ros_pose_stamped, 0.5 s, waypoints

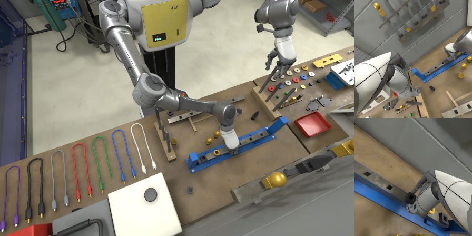R 712 102 861, 1 0 -100, 100 -2 1, 21, tips 14 25 134, 16 77 135, 7 47 70, -11 45 63. L 541 334 1147, 0 0 -100, -100 0 0, 24, tips 14 -22 134, 16 -79 135, 7 -47 80, -11 -44 71. Base. Camera 881 -251 1727, -44 18 -88, 38 93 0
right_pose: {position: {x: 0.7120, y: 0.1018, z: 0.8606}, orientation: {x: 0.716, y: 0.698, z: 0.005, w: 0.003}}
right_gripper: {position: 0.0206}
right_thumb: {thumb_x: 0.0145, thumb_y: 0.0254, thumb_z: 0.1336}
right_index: {index_x: 0.0162, index_y: 0.0769, index_z: 0.1351}
right_middle: {middle_x: 0.0073, middle_y: 0.0474, middle_z: 0.0705}
right_ring: {ring_x: -0.0106, ring_y: 0.0451, ring_z: 0.0629}
left_pose: {position: {x: 0.5412, y: 0.3336, z: 1.1472}, orientation: {x: 0.706, y: -0.708, z: 0.001, w: 0.001}}
left_gripper: {position: 0.0242}
left_thumb: {thumb_x: 0.0140, thumb_y: -0.0224, thumb_z: 0.1339}
left_index: {index_x: 0.0161, index_y: -0.0789, index_z: 0.1351}
left_middle: {middle_x: 0.0067, middle_y: -0.0467, middle_z: 0.0801}
left_ring: {ring_x: -0.0110, ring_y: -0.0438, ring_z: 0.0709}
base: {forward: 0.0000, left: 0.0000, turn_left: 0.000}

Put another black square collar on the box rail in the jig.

right_pose: {position: {x: 0.7117, y: 0.1000, z: 0.8834}, orientation: {x: 0.716, y: 0.698, z: 0.005, w: 0.003}}
right_gripper: {position: 0.0217}
right_thumb: {thumb_x: 0.0145, thumb_y: 0.0238, thumb_z: 0.1336}
right_index: {index_x: 0.0162, index_y: 0.0772, index_z: 0.1351}
right_middle: {middle_x: 0.0063, middle_y: 0.0469, middle_z: 0.0796}
right_ring: {ring_x: -0.0106, ring_y: 0.0438, ring_z: 0.0706}
left_pose: {position: {x: 0.5412, y: 0.3337, z: 1.1472}, orientation: {x: 0.706, y: -0.708, z: 0.001, w: 0.000}}
left_gripper: {position: 0.0243}
left_thumb: {thumb_x: 0.0140, thumb_y: -0.0219, thumb_z: 0.1338}
left_index: {index_x: 0.0164, index_y: -0.0788, index_z: 0.1351}
left_middle: {middle_x: 0.0065, middle_y: -0.0472, middle_z: 0.0797}
left_ring: {ring_x: -0.0110, ring_y: -0.0437, ring_z: 0.0706}
